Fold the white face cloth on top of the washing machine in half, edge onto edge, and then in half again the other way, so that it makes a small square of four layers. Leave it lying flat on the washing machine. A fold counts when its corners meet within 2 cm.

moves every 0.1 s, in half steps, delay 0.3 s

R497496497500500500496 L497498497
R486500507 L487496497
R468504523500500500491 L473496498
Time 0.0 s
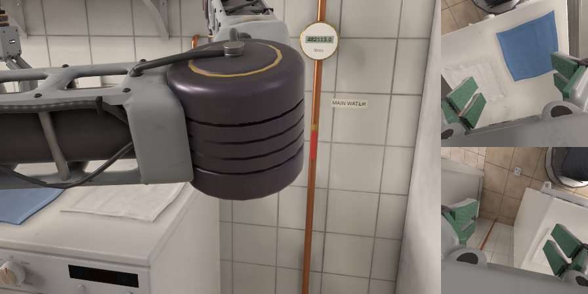C519 R503558432500600500403500524112e502522333 L381552485500600500403500523112e284506459

R446510541 L453496500
R427516554500500497493 L436498502
R420518559 L429498501
R418518562501502498492e491452573 L429498501e444502490
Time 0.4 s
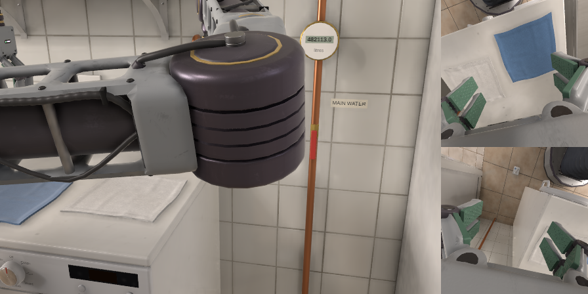C519 R498560436500600500403500524102e502521335 L378552485499600500403499523112e282506459

R420518561e486452577 L440498500
R420520561501500498493e481454583 L452496499
R420520561 L468498497
R421518564501500498493
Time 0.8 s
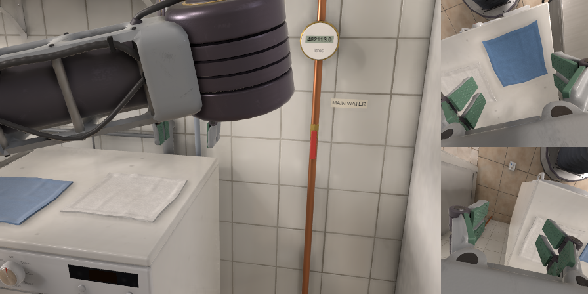C519 R481564449502600499403502525088e501512348 L363552486500600500403500523112e269507457

R421520564
R418520564501502498493e462478590
R418520562e456480591
R420518561503500500493e453488588
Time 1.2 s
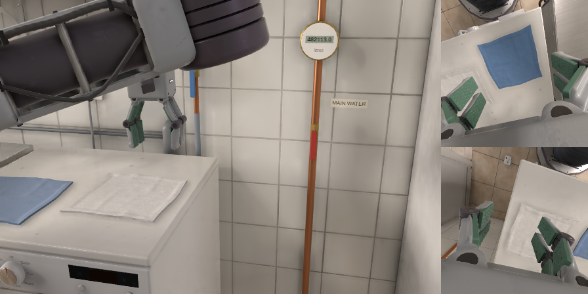C519 R464569463503600499403503524075e496503366 L358552486500600500403500523112e263508456

R419520563503500500500e447494589 L497496497
R419522563501500498493e443504588
R419524563e437506585
R421526564503500500494e434512583
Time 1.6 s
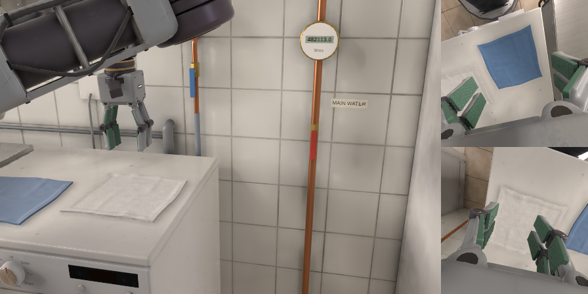C519 R447574477504600499403504525061e487499385 L358552486499600499403500523112e263508456

R423528561e433520577
R425530560501500498496e429526573
R432542553e429532566
R443560546e437542557
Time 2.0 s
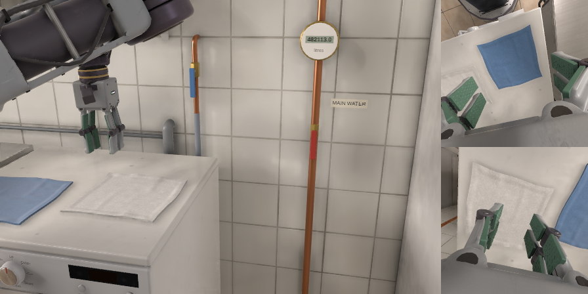C519 R430581491505600498403505525049e474500402 L358552486499600499403500523112e263508456

R464566527e457542540
R485560511
R500538500
R503514497
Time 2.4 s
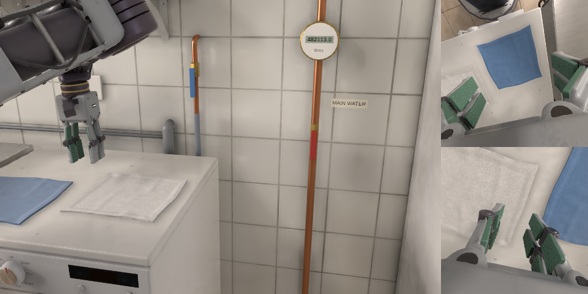C519 R416592502505600497403506525045e460506416 L358552486500600499403500523112e263508456

R503500497
hold
hold
hold
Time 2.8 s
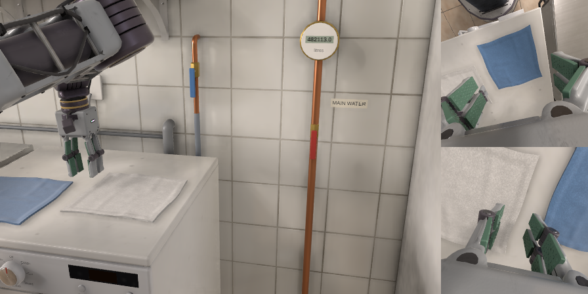C519 R415600503505600498403506525045e457511419 L358552486500600499403500523112e263508456

R500496497
R501494496 L501496496
hold
hold
R500496497 L500496497
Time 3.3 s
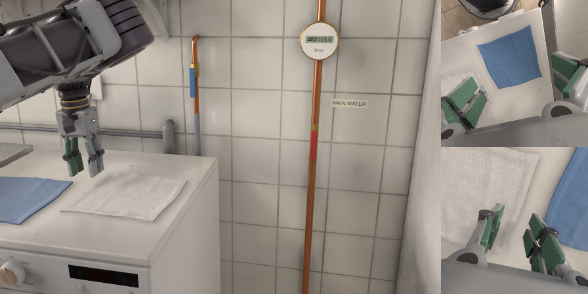C519 R415600503505600498403505525045e458511419 L358552486500600499403500523112e263508456

hold
R498504499
R501530506500502500500
R502552510500504500500
R501552506e483532514
R499538502503500500500e484520513
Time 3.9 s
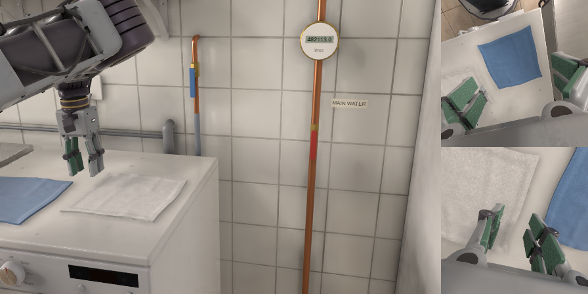C519 R415600503505600498403505525045e458511418 L358552486500600499403500523112e263508456

R498524499
R501518496
hold
hold
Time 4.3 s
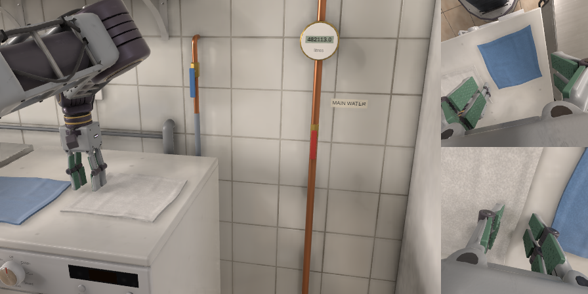C519 R415611505505600498404505527045e455516421 L358552486499600499403500523112e263507456

R500506497
hold
R503504497500500500488
R511502493
R519500490500500500478
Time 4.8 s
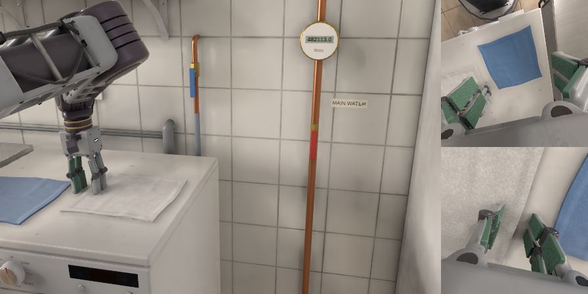C519 R415612505505600499404505527045e455517421 L358552486500600499403500523112e263508456

R519502490
R515502492499500502490
R511502493499500502490
R505502494
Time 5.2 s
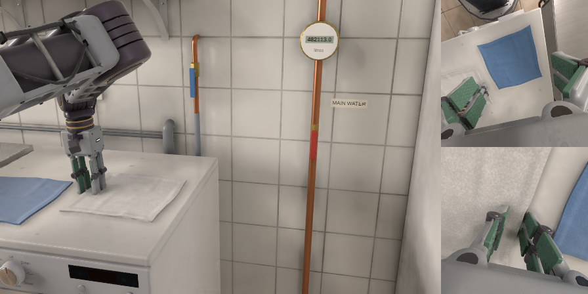C519 R417612504506600499404506527024e456517420 L358552486500600499403500523112e263508456

R502502494500500500497
hold
hold
R501502496500500500497
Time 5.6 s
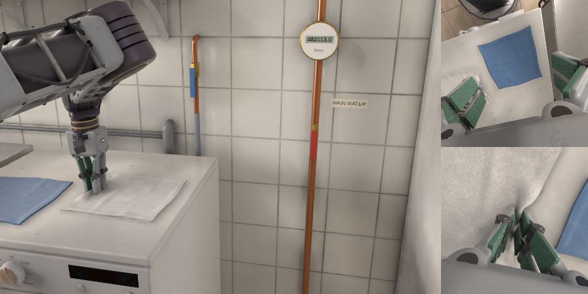C519 R420612503505600499404505527011e458517420 L358552486500600499403500523112e263508456

hold
R501500496500500503500
R508492494502502510500
R518482491505502519500
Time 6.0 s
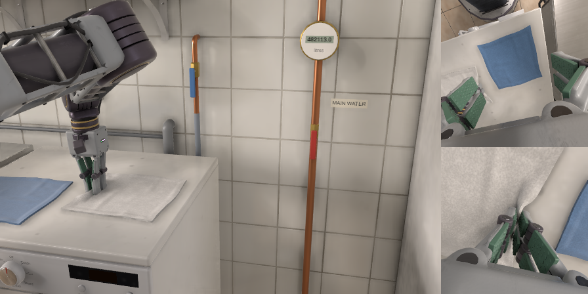C519 R420612503505600499404506526006e458517419 L358552486500600499403500523112e263508456

R527470489508500528509
R534462487509500533500
R538462485509500536500e562516450
R540464486511498537500e556520451
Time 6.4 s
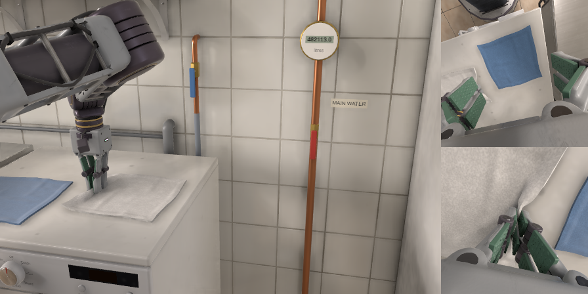C519 R422610503499600501404498527005e463517416 L358552486500600499403500523112e263508456

R539468488511498537500e552526447
R540472486509500539500
R543472486509500539500
R544476487511500537500
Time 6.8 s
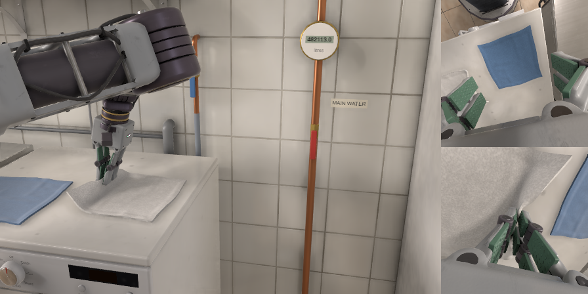C519 R430603500473596508407472525006e478519404 L358551486500600499403500523112e263507456

R548482486511500537500
R555490484509498536500
R565502481509498530500e512540476
R571516481506498524500e504530493
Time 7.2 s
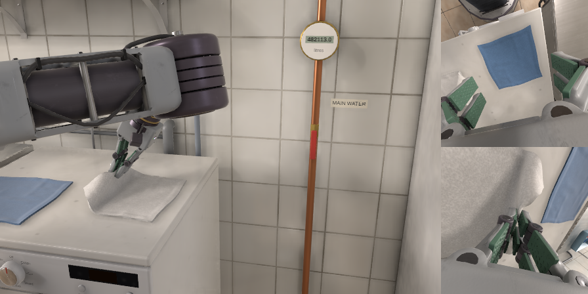C519 R439598498448584515419446522006e487526392 L358552486500600499403500523112e263507456

R572534482502496501500
R565546484495498481500
R540544486493498474500
R518530491495500478500
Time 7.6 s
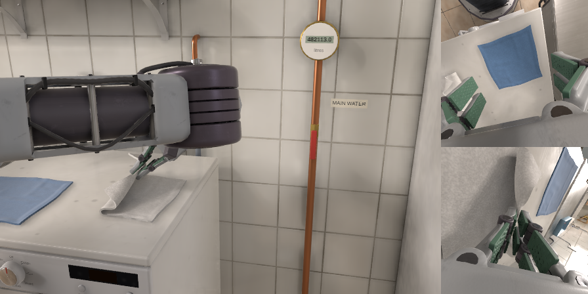C519 R454599494430569518433427517006e491534385 L358552486499600499403500523112e263508456

R505514497496500486500
R500502497
hold
hold
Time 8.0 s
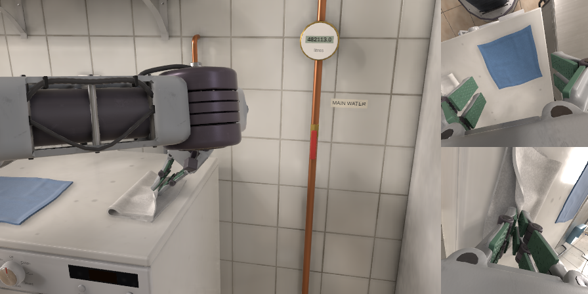C519 R464608492440578515424438519006e491534386 L358552486499600499403500523112e263508456

hold
hold
R494496498
hold
R496496499
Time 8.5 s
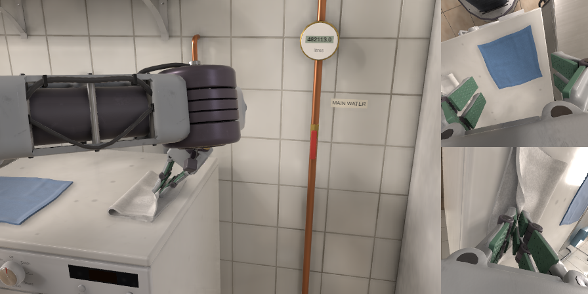C519 R465609492442580514422440519006e491534386 L358552486499600499403500523112e263507456

hold
hold
hold
R498492499500500500516
R500486500500498500539
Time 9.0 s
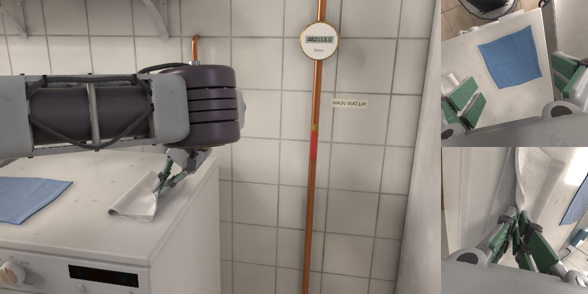C519 R464609492442580514422440519006e491534387 L358552486499600499403500523112e263507456

R504476498
R505468497500500497535
R505456497499500486500
R501450496496498476500
R495462488499486476500e497466510
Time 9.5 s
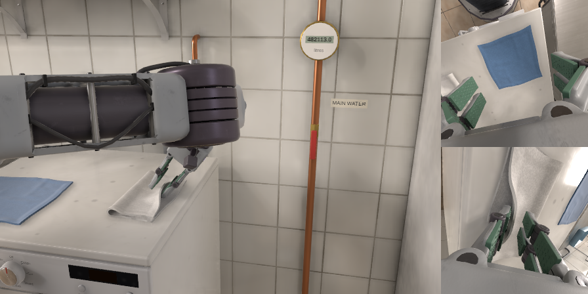C519 R465607492441580514422440518032e491533387 L358552486499600499403500523112e263507456

R487478481504474483500e494476511
R484486479507468485500
R485488477507466485503
R485486477509464486500
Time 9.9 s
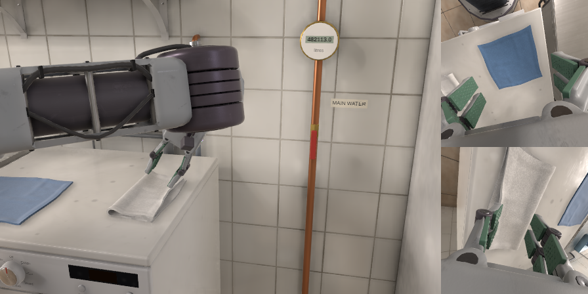C519 R465598491452587511414451516050e492527385 L358552486499600499403500523112e263507456

R484486479509466486500
R484488479507466485500
R484490479507466485500
R484492479509466486500
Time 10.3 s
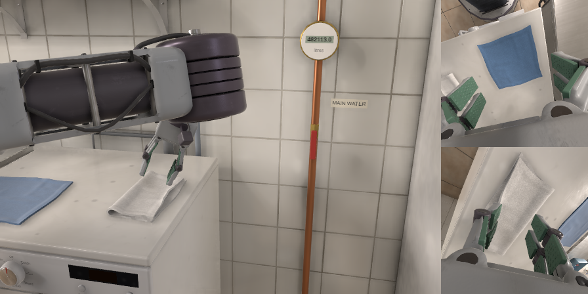C519 R463596487460591505409460490053e492524384 L358552486499600499403500523112e263508456

R484492479509466486500e499488502
R485494480507468485500
R485496480507468485500
R484500479507466488500
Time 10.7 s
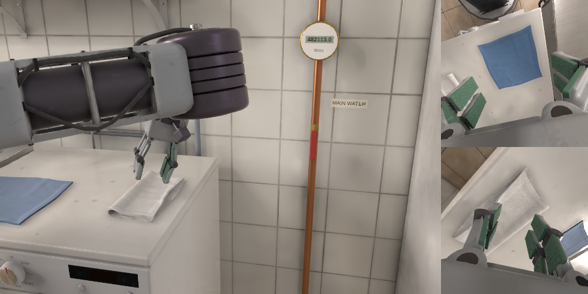C519 R459594482469595502411472464053e493522383 L358552486499600499403500523112e263508456

R484502479507466488500
R484504479507466485500
R484506479507466485500
R485506480509466486500e499494502
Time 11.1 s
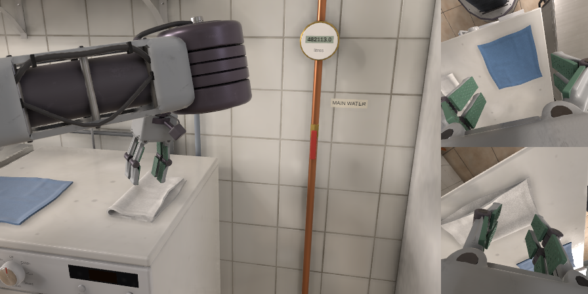C519 R457594478479598501420484442053e494520381 L358552486499600499403500523112e263507456

R487508479509466486500
R485508480509468486500
R484510479509468486500
R484510479507466485500
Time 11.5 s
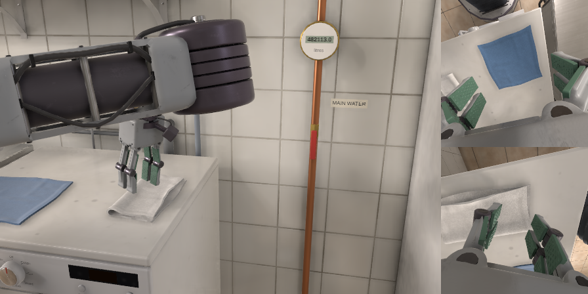C519 R454596474489599503437496422053e494519379 L358552486499600499403500523112e263508456

R485510480507468485500
R487508484506474489500
R490504487504480493500
R494502492503488497500
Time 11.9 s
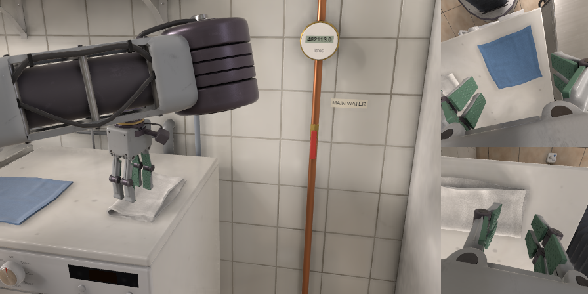C519 R451599470498600508459507409053e495519377 L358552486499600499403500523112e263508456

hold
hold
hold
R499522502500502497500e493502518
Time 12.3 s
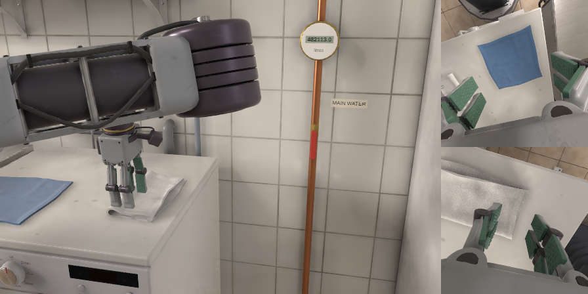C519 R449601468503599512474512404053e496520376 L358552486499600499403500523112e263508456

R499544504e492508522
R499544502e493508518
R500534500
R498520499
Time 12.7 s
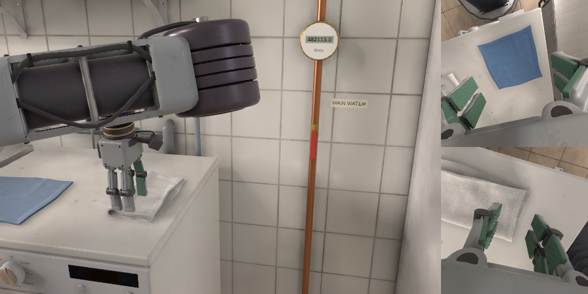C519 R449604468504599512474512404053e496520377 L358552486499600499403500523112e263508456

R498512499500500500491
R499506504
R501502511500500500482
R504502514
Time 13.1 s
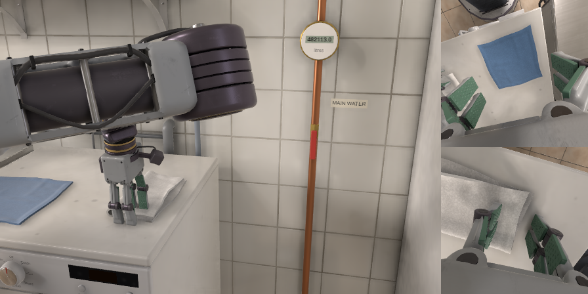C519 R449612469504599511474512404053e495522379 L358552486499600499403500523112e263508456

R504504511500500500490
R502502510500500500490
R502504507500500500490
R504504508500500500490
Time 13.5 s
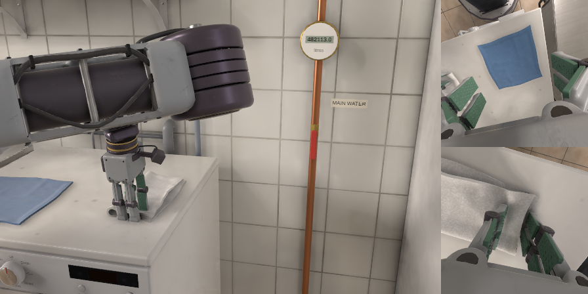C519 R450612471504599512474512404031e494522381 L358552486499600499403500523112e263508456

R502504507
R500504503498500499497
R500504500
hold
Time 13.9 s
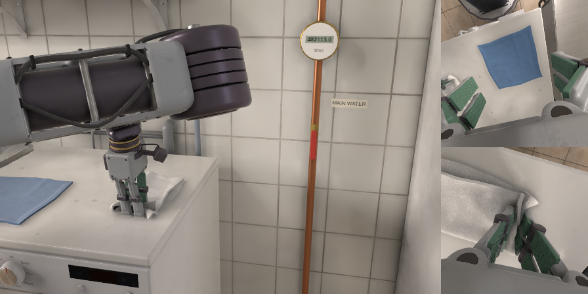C519 R450612474504599512474513404014e493522382 L358552486499600499403500523112e263508456

R500504497499500502497
hold
R500500497
R502486504492500501500
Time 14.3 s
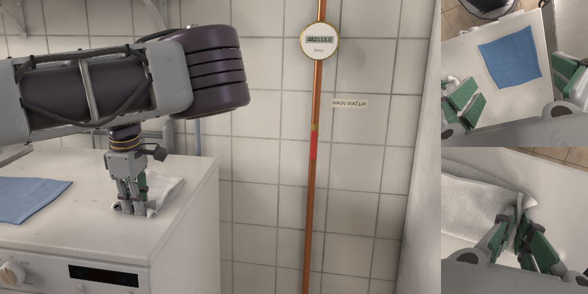C519 R450611474504599512474513404010e493522383 L358552486499600499403500523112e263508456

R504466511485500503500
R505444522476500506500
R507432532472500508500e464480559
R508432540472500508500
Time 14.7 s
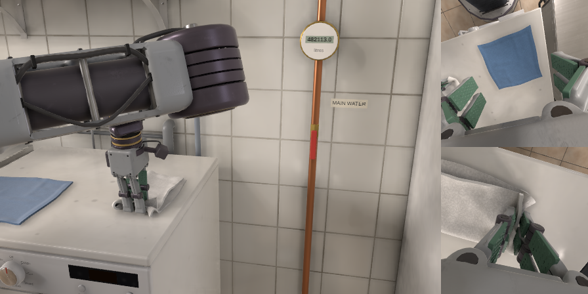C519 R451610475503600508474508404010e493522384 L358552486499600499403500523112e263508456

R510442545474500507500
R508458543478500505500
R510472542482500503500
R509484539485498503500
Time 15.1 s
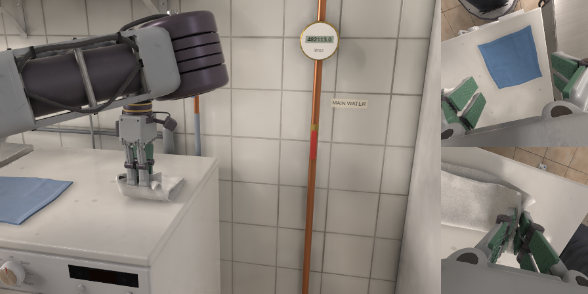C519 R453597483497599488474488404009e486518394 L358552486499600499403500523112e263508456

R511486540485498503500
R509488536487500503500
R507498529
R506502524498500499500
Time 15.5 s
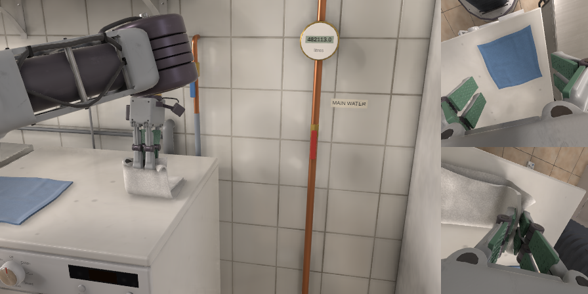C519 R456592492493596474475473407009e475520406 L358552486499600499403500523112e263508456

R506504521498498499500
R506504524
R505506525498500499500
R505508525
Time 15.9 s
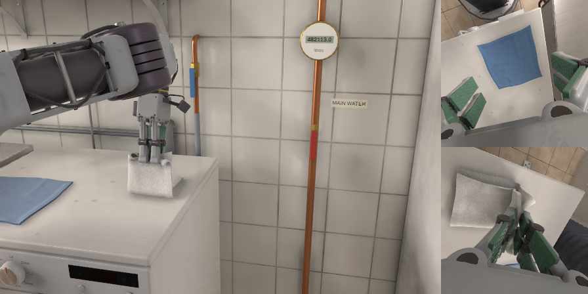C519 R457592499492595468476467409009e465523416 L358552486499600499403500523112e263508456

R509522533511500496500
R511540540524498494500
R514552540528498492500
R512554533525500492500
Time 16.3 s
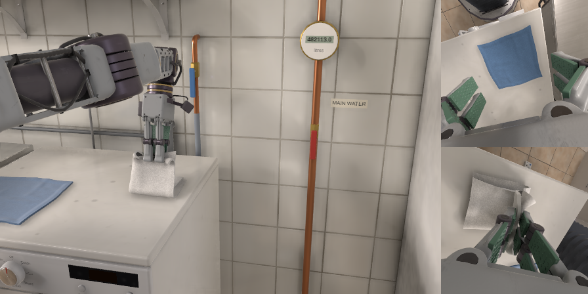C519 R459595506492594468476467409009e452528423 L358552486499600499403500523112e263508456

R506532518515500494500
R500510503
hold
R498496493503500500500
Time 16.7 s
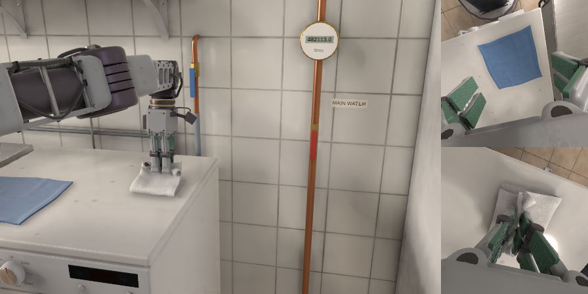C519 R462606514497599484475483405009e450532424 L358552486499600499403500523112e263508456

hold
R501496493
R498496493500500500514
R498492493
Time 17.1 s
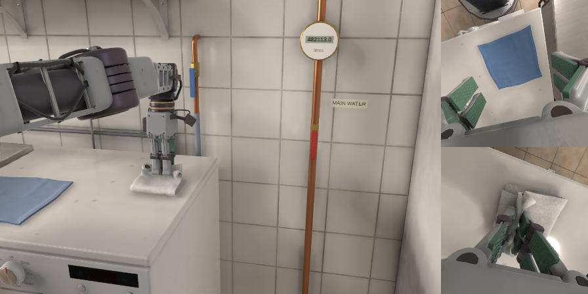C519 R462606515497599485475485404009e451533424 L358552486500600499403500523112e263508456

R498490493502500501532
R498488496503500503500e492494501
R500488500506500499514
R505490509510500498500
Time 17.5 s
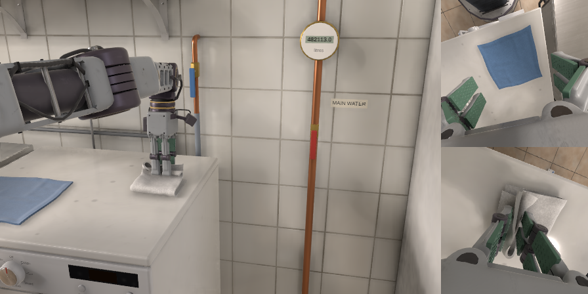C519 R462606515497599485475485404027e451533424 L358552486500600499403500523112e263508456

R506498521513500497506
R507498526514500496500
R507492529517500496500
R495480522514500496500
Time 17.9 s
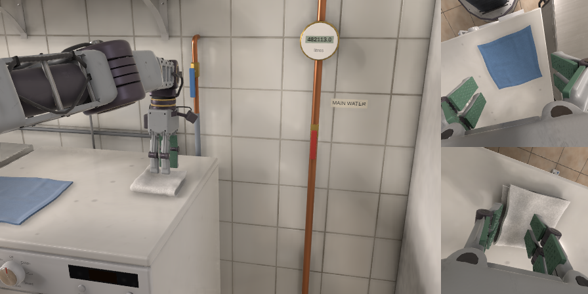C519 R463605517497600491475490404052e453530423 L358552486499600499403500523112e263507456

R477468509
R462476505
R460498508503500500500
R469522506
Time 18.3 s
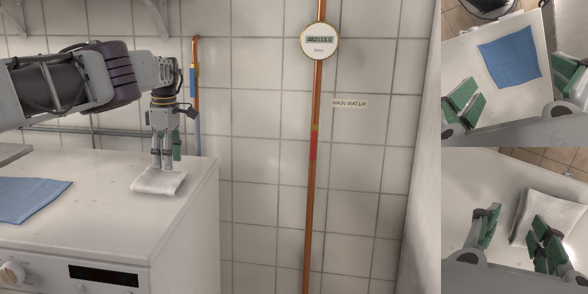C519 R463603524500600500475500403055e451530424 L358552486499600499403500523112e263507456

R490534500503500500500
R498532496
R501522493503500500500
R498510493
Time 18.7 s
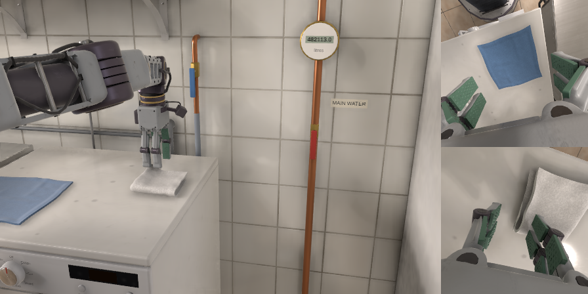C519 R456604526500600501475501403055e448530425 L358552486500600499403500523112e263507456

hold
hold
hold
R498476493500500500505
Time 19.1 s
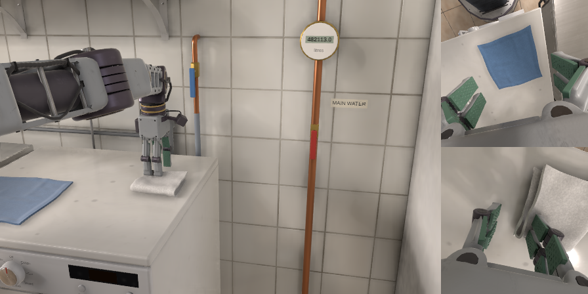C519 R456609526500600503475503403055e448533425 L358552486499600499403500523112e263507456

R499452492500500500517
R500428484e523458491
R500422474500500500522e534450481
R502434463
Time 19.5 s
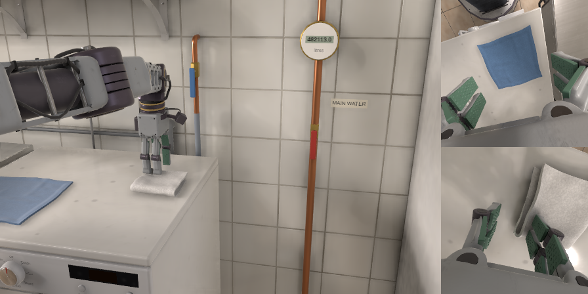C519 R456606526500600502475502403059e448533425 L358552486500600499403500523112e263508456

R501456452
R505468447499500502515
R506472440
R503476430e554474451
